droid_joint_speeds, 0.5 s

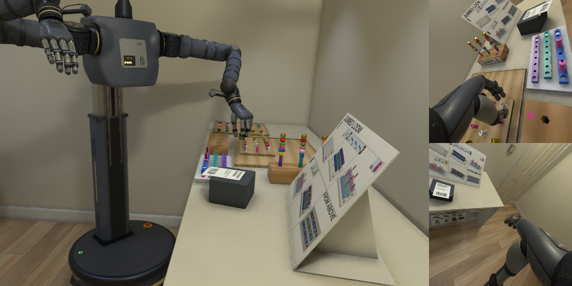R joints 67 97 -48 130 78 -77 46, 415 -399 352, 0 0 -100, 98 -18 0, 96, tips 15 -30 113, 21 123 113, 4 124 114, -13 124 110, -29 118 91. L joints 80 71 -112 120 30 -43 69, 473 281 90, 2 -1 -100, -99 17 -2, 23, tips 15 -28 124, 24 -66 125, 6 -66 125, -10 -40 66, -22 -39 59. Torso joints 750. Base. Camera 1311 -761 410, -66 70 -26, 72 69 4

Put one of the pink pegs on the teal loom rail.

[0.00, 0.00, 0.00, 0.00, 0.00, 0.00, 0.00, 0.00, 0.000, 0.000, 0.000, 0.000, 0.000, 0.000, 0.000, 0.000, 0.000, 0.000, 0.000, 0.000, 0.000, 0.000, 0.000, 0.03, 0.15, -0.21, -0.33, 0.47, 0.65, -0.94, 0.76, 0.000, 0.000, 0.000, 0.000, 0.000, 0.000, 0.000, 0.000, 0.000, 0.000, 0.000, 0.000, 0.000, 0.000, 0.000, 0.000, 0.000, 0.000, 0.000]
